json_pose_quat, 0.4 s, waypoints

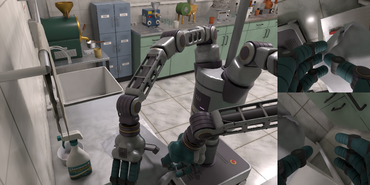R 840 357 921, 11 25 -96, 69 67 25, 56, tips 0 -43 232, 37 41 234, 0 41 235, -37 41 234. L 615 366 910, 0 -30 -95, 97 -25 8, 0, tips 0 15 231, 37 -3 232, 0 -13 236, -37 1 232. Camera 1034 856 1695, -36 -78 -52, -91 42 0
{"right": {"position": [0.840, 0.357, 0.921], "rotation": [0.000, 0.379, 0.915, 0.139], "gripper": 0.056, "thumb": [0.000, -0.043, 0.232], "index": [0.037, 0.041, 0.234], "middle": [0.000, 0.041, 0.235], "ring": [-0.037, 0.041, 0.234]}, "left": {"position": [0.615, 0.366, 0.910], "rotation": [0.123, 0.784, 0.601, -0.093], "gripper": 0.000, "thumb": [0.000, 0.015, 0.231], "index": [0.037, -0.003, 0.232], "middle": [0.000, -0.013, 0.236], "ring": [-0.037, 0.001, 0.232]}}

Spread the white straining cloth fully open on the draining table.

{"right": {"position": [0.831, 0.336, 0.972], "rotation": [-0.002, 0.379, 0.914, 0.142], "index": [0.037, 0.040, 0.234], "middle": [0.000, 0.041, 0.234]}, "left": {"position": [0.615, 0.366, 0.911], "thumb": [0.000, 0.006, 0.227], "index": [0.037, -0.004, 0.232], "middle": [0.000, -0.003, 0.232]}}
